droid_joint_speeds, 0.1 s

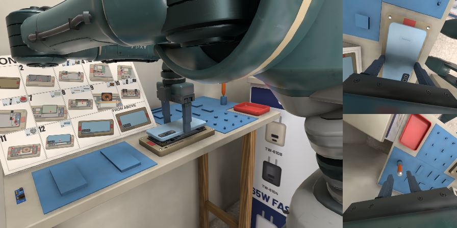R joints 92 57 -84 94 -89 97 -4, 485 -319 152, 0 0 -100, -65 76 0, 36. L joints 85 24 -97 113 -98 84 1, 358 37 44, 0 0 -100, -100 -2 0, 79. Torso joints 384. Base. Camera -116 395 271, 77 -56 -31, -60 -80 -6

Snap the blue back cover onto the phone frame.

[0.00, 0.00, 0.00, 0.00, 0.00, 0.00, -0.01, 0.67, -0.02, -0.01, -0.01, -0.02, -0.02, -0.01, -0.01, 0.35, 0.000, 0.000, 0.000, 0.00]
